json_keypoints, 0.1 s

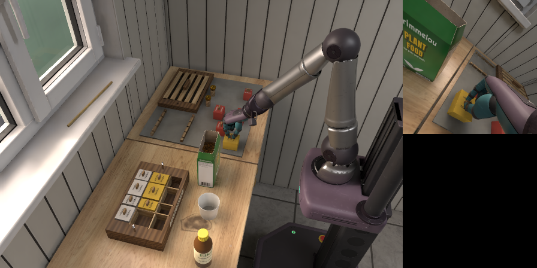R 443 -127 70, 0 0 -100, 100 -2 0, 0, tips 15 40 124, 16 56 125, 6 44 73, -10 40 64, -22 39 58. Base. Camera 284 886 1052, 20 -70 -69, -96 -27 -1
{"arm": {"points": [443.9, -127.1, 190.4, 433.5, -126.9, 70.4, 453.5, -127.3, 70.4], "thumb": [15.0, 39.9, 124.3], "index": [16.3, 56.3, 125.4], "middle": [6.3, 43.6, 72.5], "ring": [-10.2, 40.2, 64.2], "little": [-21.7, 39.4, 57.9]}, "base": [0.0, 0.0, 0.000]}

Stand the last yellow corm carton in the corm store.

{"arm": {"points": [443.8, -127.3, 191.4, 433.3, -127.0, 71.5, 453.6, -127.5, 71.4], "thumb": [15.9, 51.7, 120.0], "index": [17.9, 44.6, 120.9], "middle": [6.3, 43.6, 69.6], "ring": [-10.2, 40.2, 61.3], "little": [-21.0, 39.4, 56.7]}, "base": [0.0, -0.1, 0.000]}
